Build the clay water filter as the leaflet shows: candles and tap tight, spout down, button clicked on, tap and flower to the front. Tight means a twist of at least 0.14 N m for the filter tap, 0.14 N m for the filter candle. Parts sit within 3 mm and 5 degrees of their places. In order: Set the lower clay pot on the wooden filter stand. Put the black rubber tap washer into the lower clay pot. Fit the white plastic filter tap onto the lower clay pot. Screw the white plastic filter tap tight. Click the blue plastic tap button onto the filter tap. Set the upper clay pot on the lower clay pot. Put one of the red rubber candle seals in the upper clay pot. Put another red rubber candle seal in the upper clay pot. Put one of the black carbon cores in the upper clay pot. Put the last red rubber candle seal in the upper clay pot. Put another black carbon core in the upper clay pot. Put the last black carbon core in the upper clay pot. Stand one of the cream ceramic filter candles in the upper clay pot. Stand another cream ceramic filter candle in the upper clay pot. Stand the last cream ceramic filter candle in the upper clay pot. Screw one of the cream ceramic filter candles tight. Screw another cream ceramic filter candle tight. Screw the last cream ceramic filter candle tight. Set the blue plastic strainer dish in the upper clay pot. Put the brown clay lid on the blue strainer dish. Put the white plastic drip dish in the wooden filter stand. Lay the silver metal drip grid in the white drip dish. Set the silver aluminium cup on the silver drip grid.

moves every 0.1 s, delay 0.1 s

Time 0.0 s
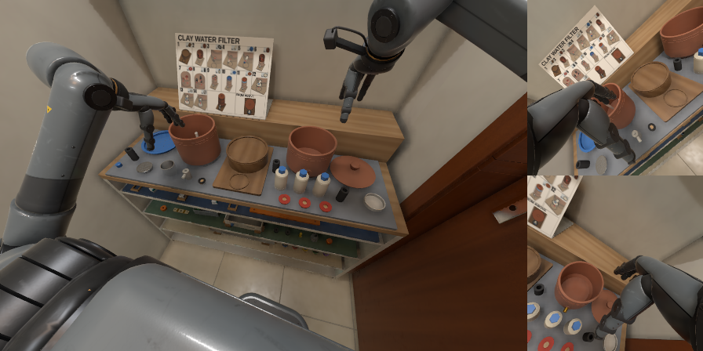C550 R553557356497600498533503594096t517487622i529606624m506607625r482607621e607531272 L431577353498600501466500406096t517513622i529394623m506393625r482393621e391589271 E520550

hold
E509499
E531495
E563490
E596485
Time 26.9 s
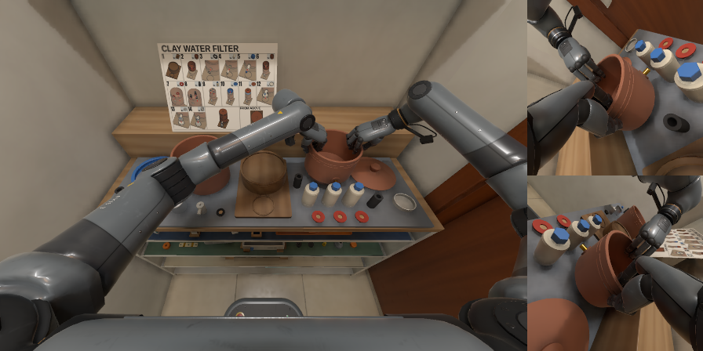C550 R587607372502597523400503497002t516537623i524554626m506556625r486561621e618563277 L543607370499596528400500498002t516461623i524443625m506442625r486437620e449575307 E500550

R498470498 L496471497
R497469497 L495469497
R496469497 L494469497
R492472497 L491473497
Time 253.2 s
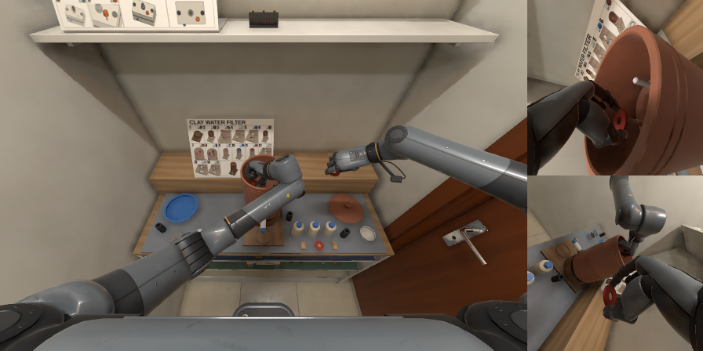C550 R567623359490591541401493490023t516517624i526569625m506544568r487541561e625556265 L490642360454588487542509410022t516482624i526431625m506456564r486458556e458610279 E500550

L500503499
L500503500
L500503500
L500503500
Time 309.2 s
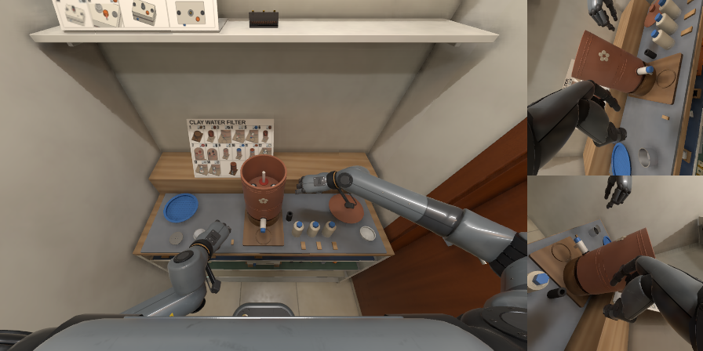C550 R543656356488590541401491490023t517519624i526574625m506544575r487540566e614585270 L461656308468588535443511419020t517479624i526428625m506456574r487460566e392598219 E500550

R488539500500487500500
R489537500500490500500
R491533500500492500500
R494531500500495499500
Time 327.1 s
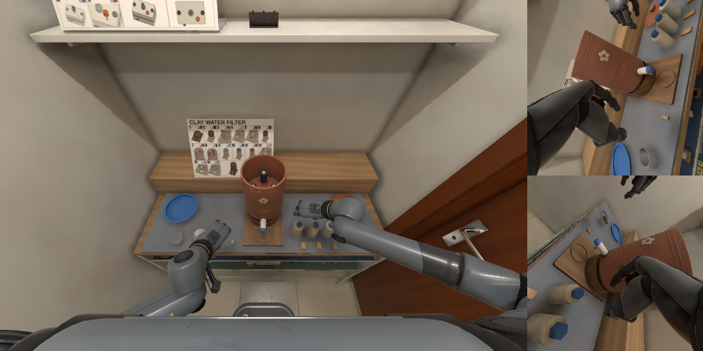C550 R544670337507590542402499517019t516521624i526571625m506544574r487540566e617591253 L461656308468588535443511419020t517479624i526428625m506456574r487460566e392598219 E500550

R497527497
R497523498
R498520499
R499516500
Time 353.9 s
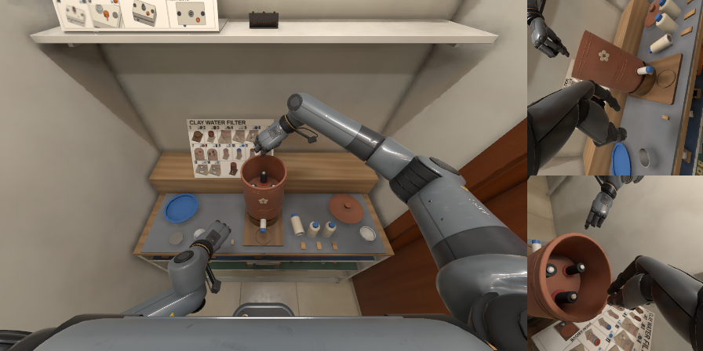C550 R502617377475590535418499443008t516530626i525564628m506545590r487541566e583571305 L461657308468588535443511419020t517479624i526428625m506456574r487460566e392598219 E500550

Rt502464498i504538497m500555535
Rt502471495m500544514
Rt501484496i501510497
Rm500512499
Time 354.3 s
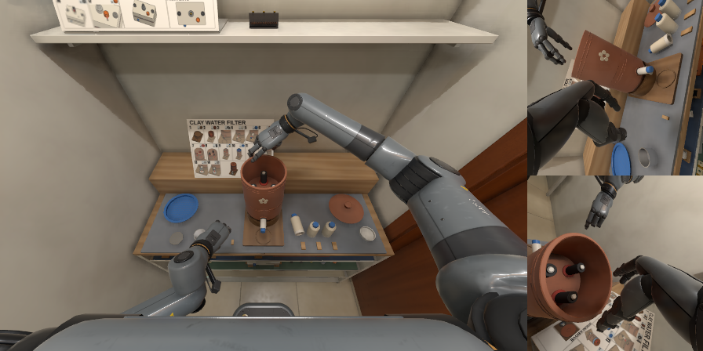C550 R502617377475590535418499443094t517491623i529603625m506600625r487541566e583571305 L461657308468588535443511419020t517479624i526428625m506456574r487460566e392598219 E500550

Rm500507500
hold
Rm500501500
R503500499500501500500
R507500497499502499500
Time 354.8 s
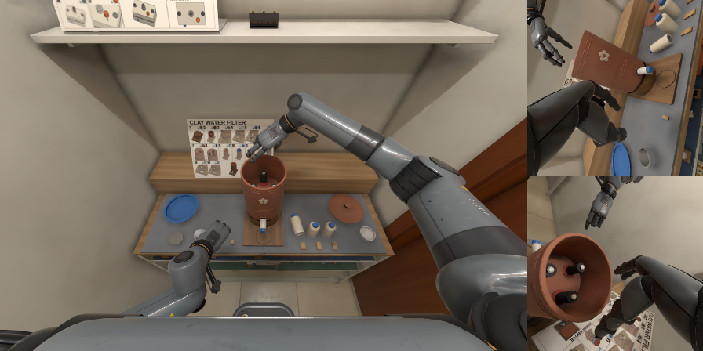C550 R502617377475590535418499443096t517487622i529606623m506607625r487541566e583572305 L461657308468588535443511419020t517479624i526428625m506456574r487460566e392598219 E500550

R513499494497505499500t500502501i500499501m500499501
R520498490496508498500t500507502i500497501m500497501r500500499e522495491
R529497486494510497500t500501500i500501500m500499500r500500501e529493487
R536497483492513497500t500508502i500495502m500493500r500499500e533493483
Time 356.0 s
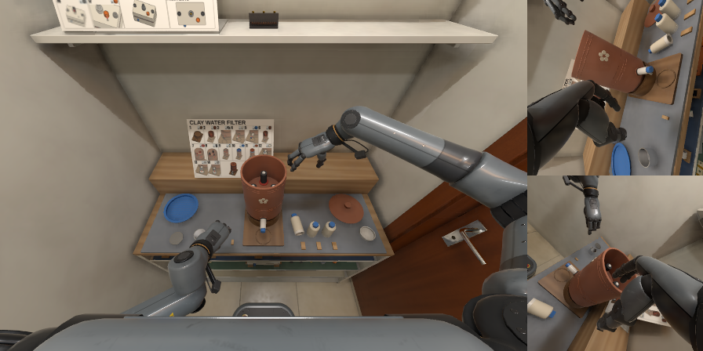C550 R543619358498599511400499496082t517497624i528596625m506596624r487540567e617563281 L461657308468588535443511419020t517479624i526428625m506456574r487460566e392598219 E500550

R524528488490515503500t500502500i500501500e511500483
R522530488491516503500t500508501i500497501m500496500r500501498
R522530489491516503500t500501500i500499500m500499500r500501500
R522529489491515504500t500505500i500496500m500497500r500500499
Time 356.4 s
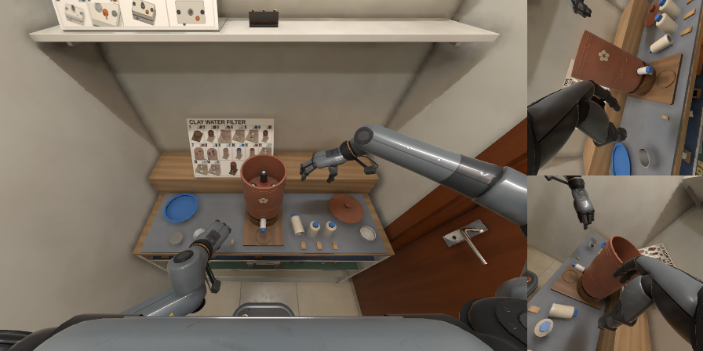C550 R553630352495600497402496521076t517502624i528596625m506593624r487540566e621563273 L461656308468588535443511419020t517479624i526428625m506456574r487460566e392598219 E500550

R521529489491515504500t500499499i500500499r500500501
R521530489491515504500t500499500i500501500m500499500
R522531489491516503500t500504500i500497500m500496500r500500499
R522531489490516503500t500501500m500498500r500499500
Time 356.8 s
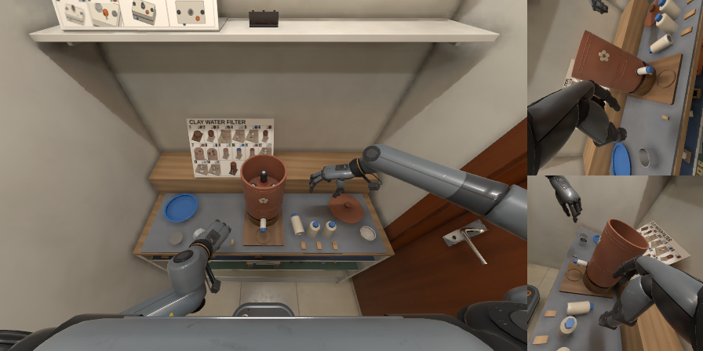C550 R563644347487598485410494544074t517502624i528595625m506592624r487541567e623566268 L461656308468588535443511419020t517479624i526428625m506456574r487460566e392598219 E500550

R522531490491515504500t500502500i500496500e501506493
R521531490491515504500t500501500i500499500m500498500r500500501
R520531490492514503500t500506500i500498500m500496500r500501499
R518532491493513503500t500500499i500499500m500499500r500501500
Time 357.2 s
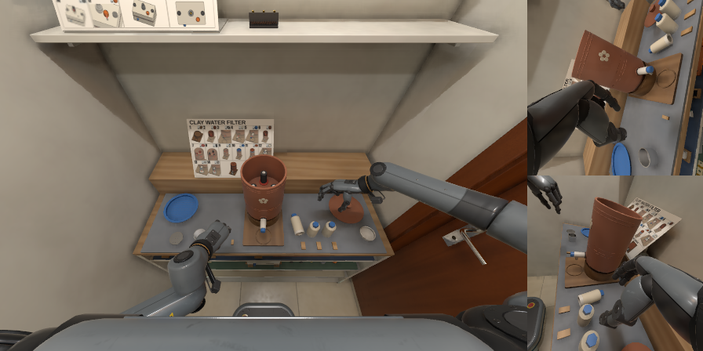C550 R572658342477594475423498564068t517505624i528591625m506589624r487540567e623571265 L461657308468588535443511419020t517479624i526428625m506456574r487460566e392598219 E500550

R515533493494511503500t500504500i500497500m500498500r500500499
R512533493496509502500t500498500m500501500r500500501
R509533494497508502500
R507532495498506502500
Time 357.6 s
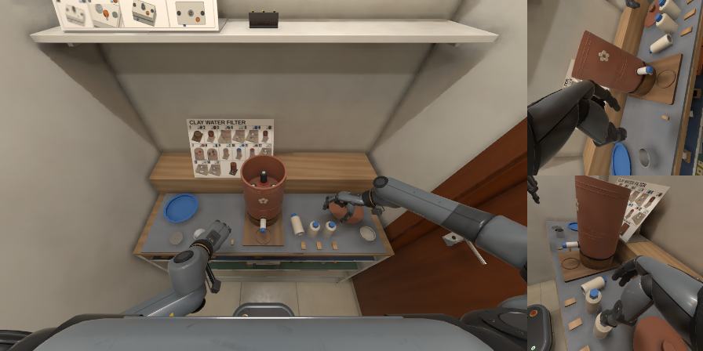C550 R578672338468591472435501576063t517507624i527588625m506587624r487540566e621579263 L461657308468588535443511419020t517479624i526428625m506456574r487460566e392598219 E500550

R505529496499505501500e492517502
R504526497e492514503
R503522499500502500500
R502519499
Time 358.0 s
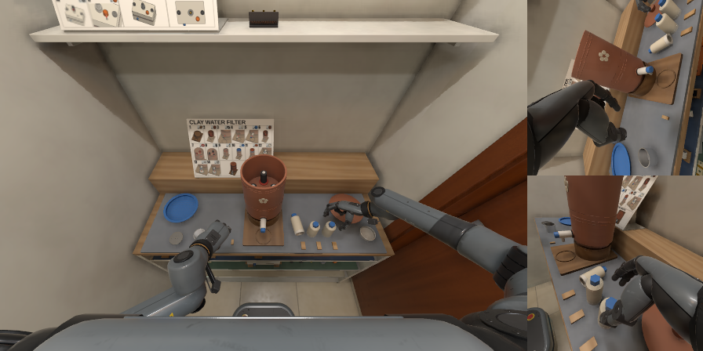C550 R580685337465590472440501580065t517506624i527588625m506587624r487541567e616586264 L461656308468588535443511419020t517479624i526428625m506456574r487460566e392598219 E500550

R500518499
R500517499
R500515500
R500512501
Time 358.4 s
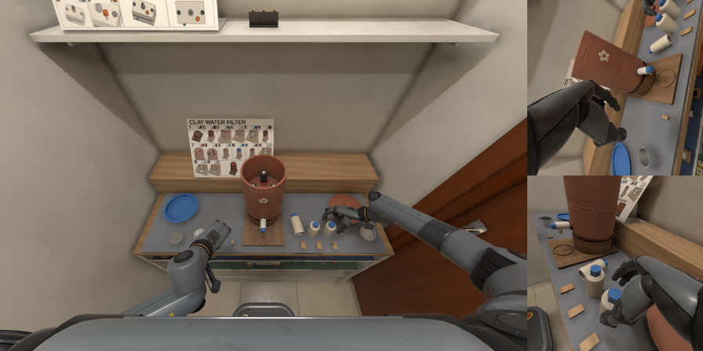C550 R580693336464589473440501580065t517506624i527588625m506587624r487541567e612592266 L461656308468588535443511419020t517479624i526428625m506456574r487460566e392598219 E500550

R500509500
R500506500
hold
R500500500
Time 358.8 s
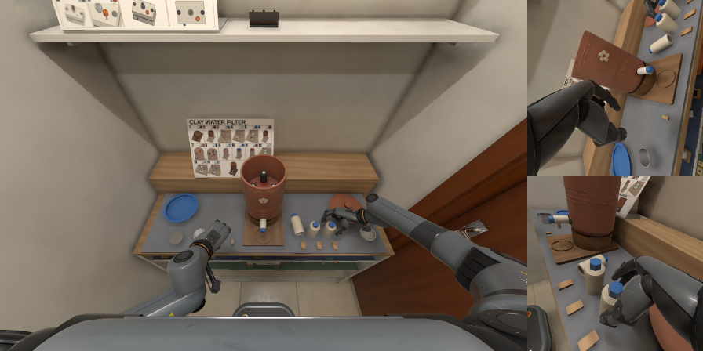C550 R580696336465589473440501580065t517506624i527588625m506587624r487541567e610594266 L461656308468588535443511419020t517479624i526428625m506456574r487460566e392598219 E500550

hold
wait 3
R501500501
hold
hold
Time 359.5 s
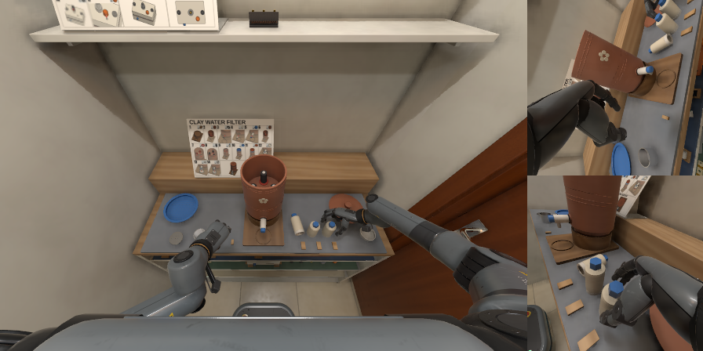C550 R581696337465590473440501580065t517506624i527588625m506587624r487541567e610594267 L461656308468588535443511419020t517479624i526428625m506456574r487460566e392598219 E500550

hold
R501500500t500502500i500498500m500497500
Rt500504500i500495500m500495500
Rm500495500
Rt500504500i500495500m500495500
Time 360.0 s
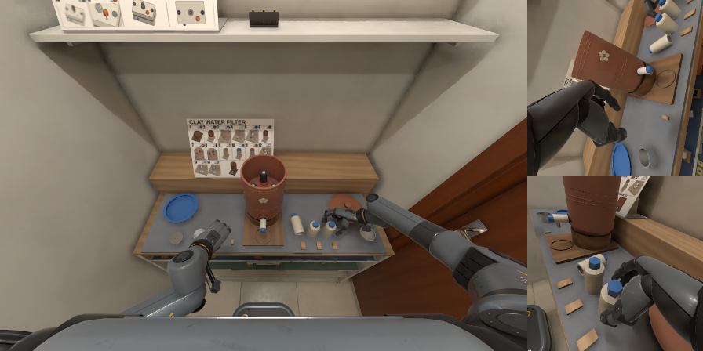C550 R581696337465590473440501580058t517509624i527584625m506583624r487541567e610594267 L461656308468588535443511419020t517479624i526428625m506456574r487460566e392598219 E500550

Rt500504500i500495500m500495500
Rt500504500i500495500m500495500
Rt500504500i500495500m500495500
Rt500504500i500495500m500495500
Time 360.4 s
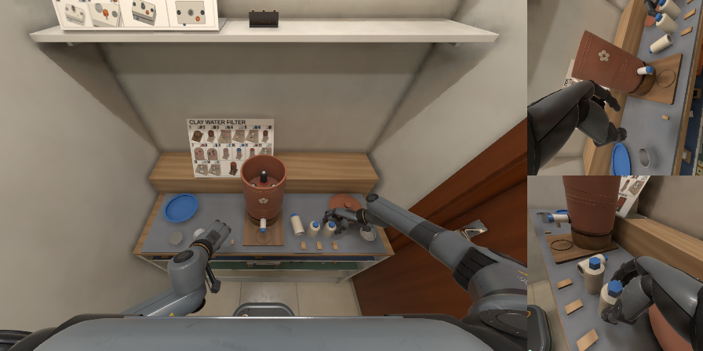C550 R581696337465590473440501580048t517513624i526578625m506578624r487541567e610594267 L461656308468588535443511419020t517479624i526428625m506456574r487460566e392598219 E500550

Rt500504500i500495500m500495500
Rt500504500i499495500m500495500
R500500500t500501500i500499500m500499500
Rt500509499i500496499m500497499r500500498
Rt501517497i499493499m500494498r500500497
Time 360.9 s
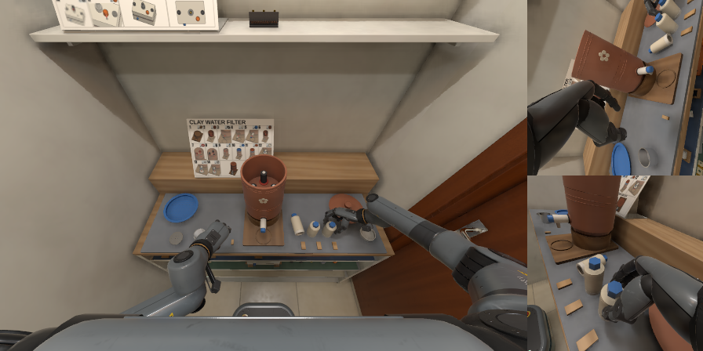C550 R581696337465590473440501580043t517515624i526575625m506574625r487541567e610594267 L461656308468588535443511419020t517479624i526428625m506456574r487460566e392598219 E500550

Rt501522496i499490498m500491497
Rt502520496m500491497r500500497
Rt502521496i499487498m500488497r500500497
hold
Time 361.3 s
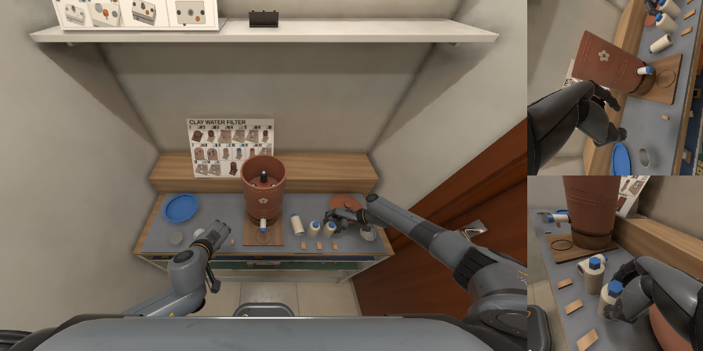C550 R581696337465590473440501580039t517518623i526574625m506574624r487541563e610594267 L461656308468588535443511419020t517479624i526428625m506456574r487460566e392598219 E500550

Rr500500497
Rt502522495
hold
Rr500501497
hold
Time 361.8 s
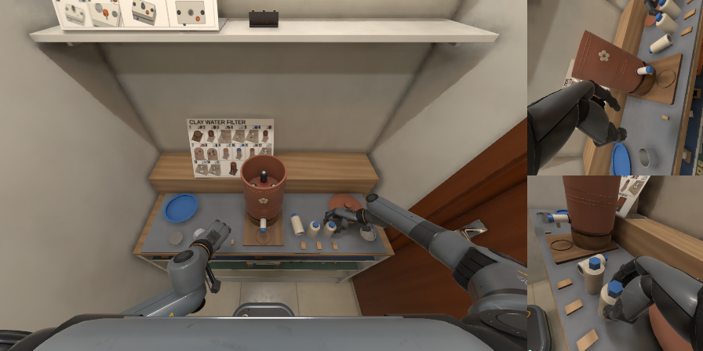C550 R581696337465590473440501580039t516518624i526574625m506573625r487541559e610594267 L461656308468588535443511419020t517479624i526428625m506456574r487460566e392598219 E500550

hold
R500498500
R500497500t503522495r500501499
R500495500
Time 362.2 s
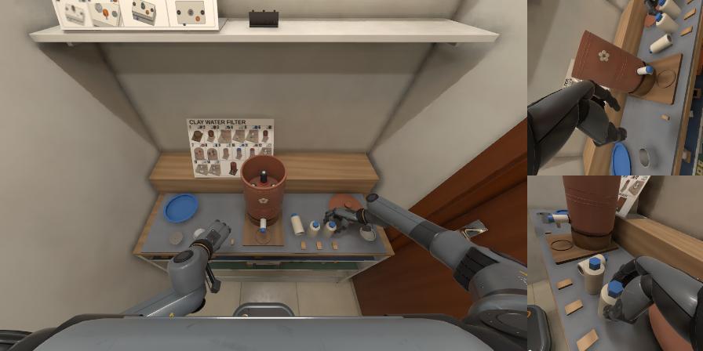C550 R581696337465590473440501580039t516518623i526574625m506573625r487542557e610594266 L461656308468588535443511419020t517479624i526428625m506456574r487460566e392598219 E500550

R500493500
R499494500
R500495500
hold
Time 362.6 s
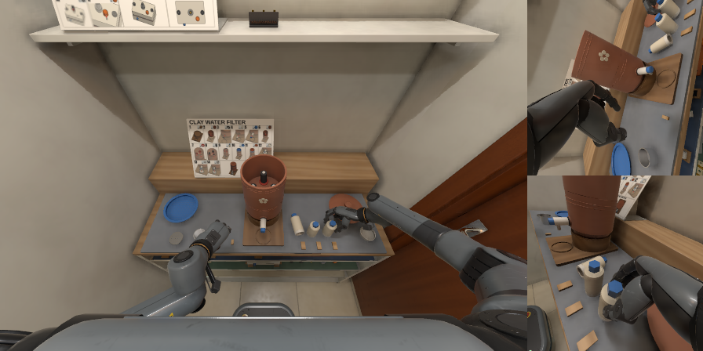C550 R581693337465590473440501580039t517518623i526574625m506573625r486543556e612592266 L461656308468588535443511419020t517479624i526428625m506456574r487460566e392598219 E500550

hold
hold
R499496500
R499490500
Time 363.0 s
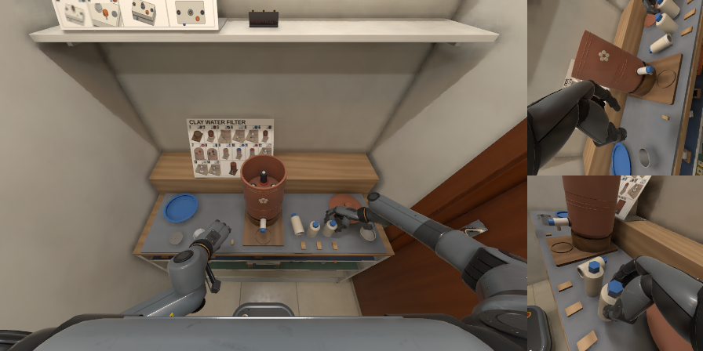C550 R581693337465590473440501580039t517518623i526574625m506573625r486543556e612592265 L461656308468588535443511419020t517479624i526428625m506456574r487460566e392598219 E500550

R499482500e511485497
R497475499e515479496
R494465500e517474494
R491458500e518470493
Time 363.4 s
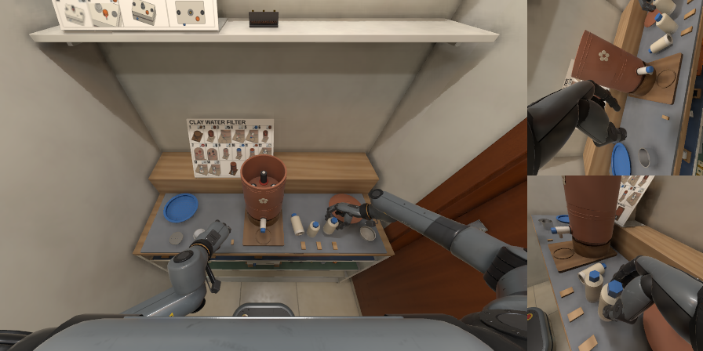C550 R579682337465590473440501580039t517518623i526574625m506573625r486543556e618583263 L461656308468588535443511419020t517479624i526428625m506456574r487460566e392598219 E500550

R487454501500501500500e516467494
R483453502500502501500e514466496
R480452504
R478451505499501500500
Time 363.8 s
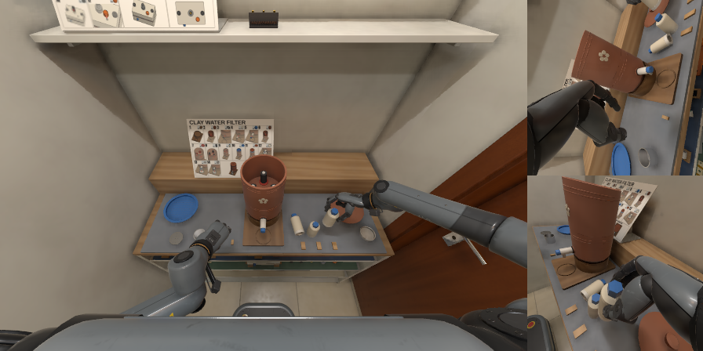C550 R572661338464590474442501581039t517518623i526574625m506573625r486543556e625568262 L461656308468588535443511419020t517479624i526428625m506456574r487460566e392598219 E500550

R477449505499502500500
R476449504500502501500
R476449503500502501500
R476449503500502500500 L500500499
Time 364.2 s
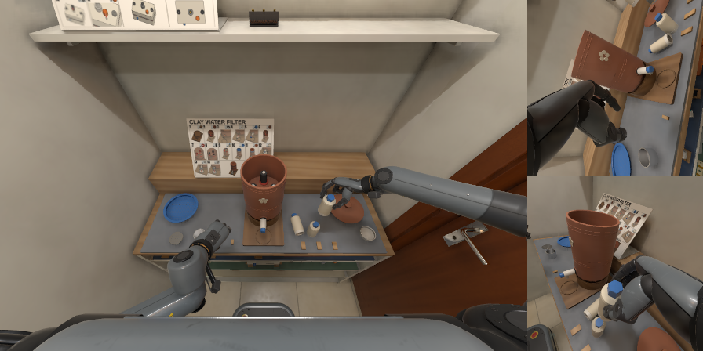C550 R562639340463590475445501583039t517518623i526574625m506573625r486543556e627555260 L461656308468588535443511419020t517479624i526428625m506456574r487460566e392598219 E500550

R477449504500502500500
R476451505500502501500e499479501
R474456507500502501500
R471462509500503500500
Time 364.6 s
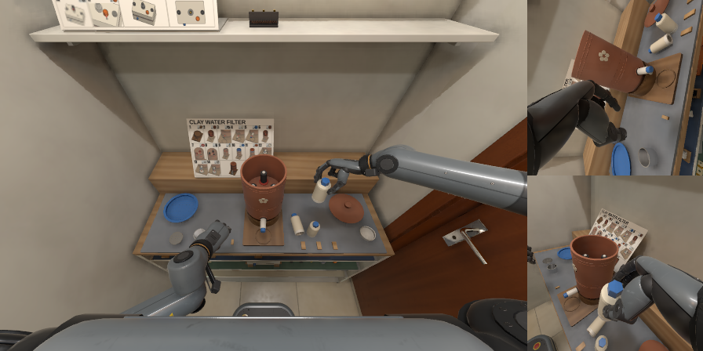C550 R551617342463590476447501585039t517518623i526574625m506573625r486543556e627546261 L461656308468588535443511419020t517479624i526428625m506456574r487460566e392598219 E500550

R467468511500503500500
R463474513500503500500
R460481515500504501500
R459486516500504501500
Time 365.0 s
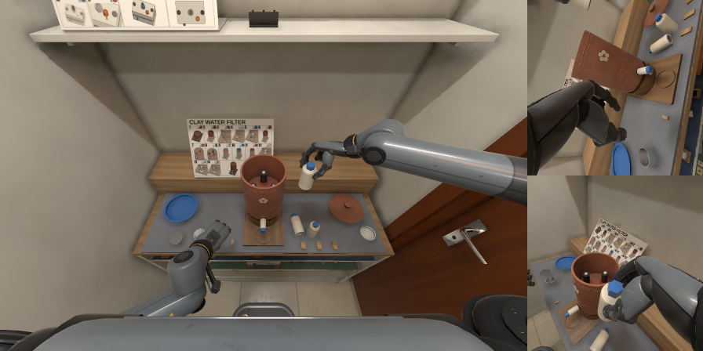C550 R535606347461590478452501588039t517518623i526574625m506573625r486543556e624549269 L461656308468588535443511419020t517479624i526428625m506456574r487460566e392598219 E500550

R459489515500504500500
R459492513500504500500
R459495511500504500500e481514529
R460497510501504500500e479513528
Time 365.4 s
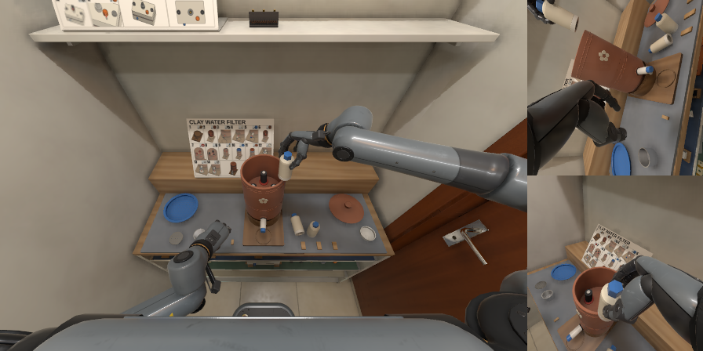C550 R516602353460589479457502590039t517518623i526574625m506573625r486543556e616556283 L461656308468588535443511419020t517479624i526428625m506456574r487460566e392598219 E500550

R462499510501504500500e477514526
R463501509501503501500e476514524
R467504508501502501500
R471507506500502500500
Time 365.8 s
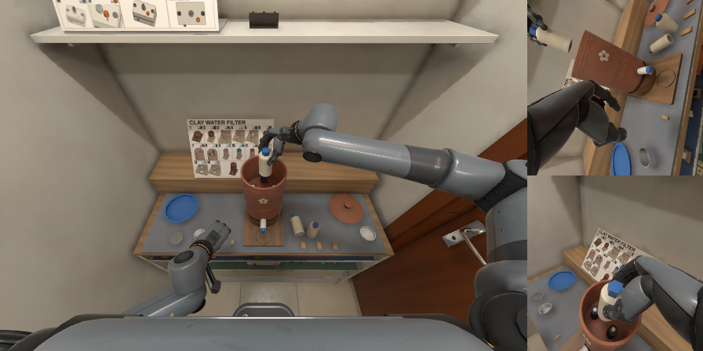C550 R500603357459589482461501592039t517518623i526574625m506573625r486543556e606562293 L461657308468588535443511419020t517479624i526428625m506456574r487460566e392598219 E500550

R477509504500502500500
R482513502
R489516501t504521496i499488497
R495517500
